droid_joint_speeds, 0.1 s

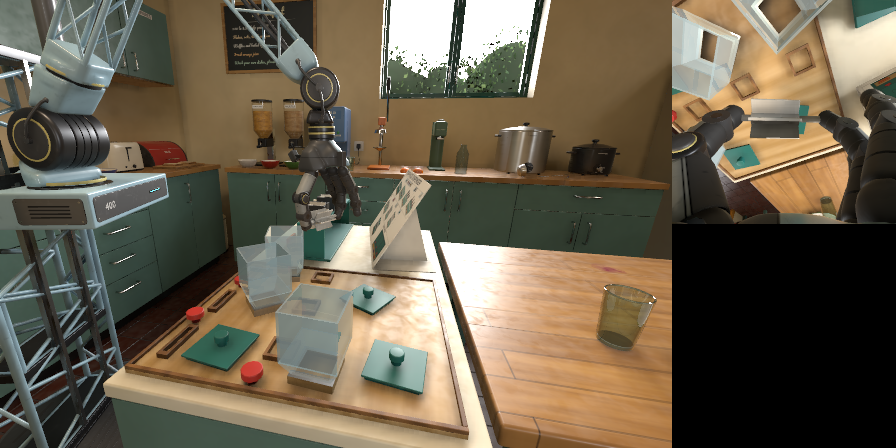R joints 12 28 6 111 -4 41 -50, 672 -73 208, 3 1 -100, 69 72 2, 88, tips 0 -60 176, 30 95 176, 0 52 178, -30 95 176. Torso joints 495. Base. Camera 651 -780 394, 7 96 -28, 100 -7 1

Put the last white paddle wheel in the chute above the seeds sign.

[-0.18, -0.02, 0.17, 0.00, -0.16, 0.02, -0.23, 0.52, 0.000, 0.000, 0.000, 0.000, 0.000, 0.000, 0.000, 0.000, 0.000, 0.000, 0.000, 0.000, 0.000, 0.000, 0.000, 0.00]
